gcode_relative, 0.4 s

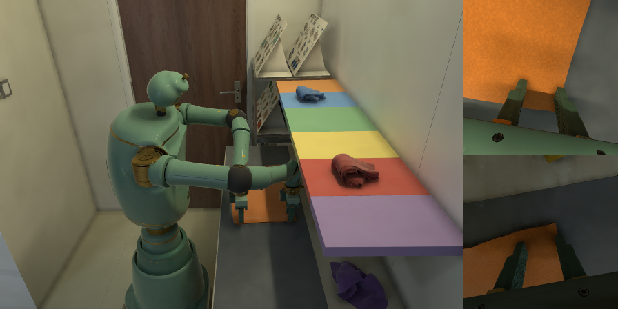R 587 -127 871, 0 0 -100, 5 -100 0, 37. L 388 -137 873, 0 0 -100, 5 -100 0, 37. Base. Camera 403 -1224 1767, -4 87 -49, 100 2 -3

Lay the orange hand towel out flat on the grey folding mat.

T1 G91 G1 X0.4 Y1.7 Z-4.7 A0.0 B0.0 C0.0 S31.1
T2 G91 G1 X-0.6 Y1.3 Z-4.0 A0.0 B0.0 C0.0 S29.6
